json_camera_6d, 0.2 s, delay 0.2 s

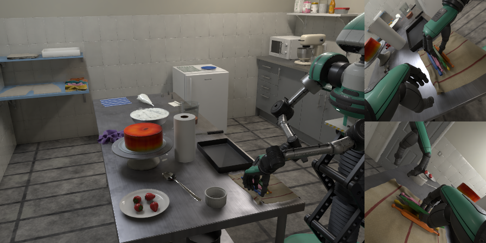R 340 253 1400, -40 89 20, -85 -28 -46, 9, tips 15 35 125, 21 59 125, 4 59 125, -13 56 122, -28 56 109. L 303 272 1262, 1 94 33, 33 31 -89, 36, tips 15 -21 124, 21 -72 125, 4 -73 125, -13 -73 122, -28 -75 109. Base. Camera 1594, -1 -94 -34
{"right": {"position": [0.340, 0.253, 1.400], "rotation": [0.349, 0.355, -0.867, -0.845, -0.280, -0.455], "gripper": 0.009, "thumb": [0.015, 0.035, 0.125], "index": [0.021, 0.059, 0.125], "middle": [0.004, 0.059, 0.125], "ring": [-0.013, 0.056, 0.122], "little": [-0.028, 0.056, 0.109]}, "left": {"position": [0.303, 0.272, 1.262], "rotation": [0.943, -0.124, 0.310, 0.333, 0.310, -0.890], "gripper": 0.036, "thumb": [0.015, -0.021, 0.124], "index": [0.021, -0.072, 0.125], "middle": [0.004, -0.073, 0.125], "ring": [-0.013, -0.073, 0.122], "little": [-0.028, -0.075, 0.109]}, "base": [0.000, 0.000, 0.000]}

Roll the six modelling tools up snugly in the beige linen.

{"right": {"position": [0.339, 0.252, 1.399], "rotation": [0.350, 0.355, -0.867, -0.849, -0.271, -0.453], "gripper": 0.013, "thumb": [0.015, 0.033, 0.125], "index": [0.021, 0.061, 0.126], "middle": [0.004, 0.062, 0.125], "ring": [-0.013, 0.059, 0.122], "little": [-0.028, 0.059, 0.109]}, "left": {"position": [0.303, 0.272, 1.262], "rotation": [0.943, -0.124, 0.310, 0.333, 0.310, -0.890], "gripper": 0.036, "thumb": [0.015, -0.022, 0.124], "index": [0.021, -0.072, 0.125], "middle": [0.004, -0.073, 0.125], "ring": [-0.013, -0.073, 0.122], "little": [-0.028, -0.075, 0.109]}, "base": [0.000, 0.000, 0.000]}
